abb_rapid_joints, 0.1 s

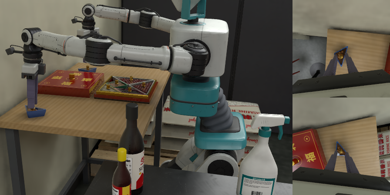R joints 97 33 -89 47 90 -95 34, 625 -345 80, 5 -2 -100, -35 -94 0, 32. L joints 97 21 -97 46 -86 87 -141, 647 230 51, 8 2 -100, 24 -97 0, 32. Torso joints 263. Base. Camera 3 1379 562, 16 -92 -36, -98 -18 3
T_ROB_R: MoveAbsJ [96.9,33.2,-89.4,47.4,89.5,-94.6,34.4], vmax, fine, tool0;
T_ROB_R: g_MoveTo 32.0;
T_ROB_L: MoveAbsJ [96.7,20.7,-96.9,45.8,-85.6,87.4,-141.4], vmax, fine, tool0;
T_ROB_L: g_MoveTo 32.2;
Set_torso [263.2];
Set_base [0.0,0.0,0.0];

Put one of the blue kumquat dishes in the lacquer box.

T_ROB_L: MoveAbsJ [96.4,20.7,-96.9,46.0,-85.6,87.1,-141.3], vmax, fine, tool0;
